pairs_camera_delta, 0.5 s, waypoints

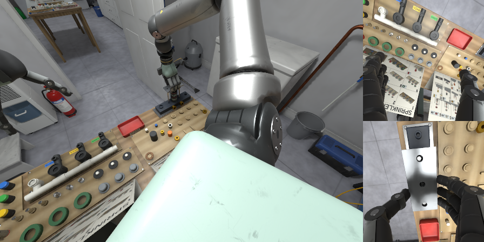R -60 -199 756, 7 60 80, 60 62 -51, 45, tips 0 -32 145, 23 30 146, 0 31 147, -23 30 146. L -387 -38 357, 0 62 79, 54 -66 52, 126, tips 0 76 145, 23 -74 147, 0 -74 147, -23 -74 147. Camera 621, 0 -62 -79

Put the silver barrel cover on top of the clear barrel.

R: position x=-1 y=+3 z=+5 grip=-15 thumb thumb_x=+0 thumb_y=+17 thumb_z=-4 index index_x=+0 index_y=-9 index_z=-2 middle middle_x=+0 middle_y=-9 middle_z=-1 ring ring_x=+0 ring_y=-7 ring_z=-1 | L: position x=+0 y=+0 z=+0 rotation rx=+0.1 ry=+0.0 rz=+0.0
